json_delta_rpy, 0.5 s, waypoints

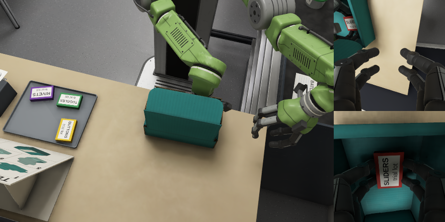R 483 172 21, 10 1 -99, 99 6 10, 44, tips 19 -30 146, 18 30 146, -18 30 146, -18 -30 146. L 524 363 150, 14 -34 -93, 8 94 -33, 36, tips 19 26 146, 18 -26 147, -18 -27 147, -18 26 147. Base. Camera 886 173 841, -45 -11 -88, -27 96 2

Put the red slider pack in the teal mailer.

{"right": {"position": {"x": -1.0, "y": -0.7, "z": -2.8}, "rotation": {"roll": 0.1, "pitch": 0.1, "yaw": -0.3}, "grip": 0.41, "thumb": {"thumb_x": 0.0, "thumb_y": -4.6, "thumb_z": 0.1}, "index": {"index_x": 0.0, "index_y": 4.1, "index_z": 0.2}, "middle": {"middle_x": 0.0, "middle_y": 4.1, "middle_z": 0.2}, "ring": {"ring_x": 0.0, "ring_y": -4.5, "ring_z": -0.1}}, "left": {"position": {"x": -0.4, "y": 0.0, "z": 0.4}, "thumb": {"thumb_x": -0.5, "thumb_y": -0.1, "thumb_z": 0.1}, "index": {"index_x": 0.0, "index_y": 0.2, "index_z": 0.1}, "middle": {"middle_x": 0.0, "middle_y": 1.0, "middle_z": -0.4}, "ring": {"ring_x": 0.0, "ring_y": -0.1, "ring_z": 0.1}}, "base": {"forward": 0.5, "left": -0.8, "turn_left": 0.0}}
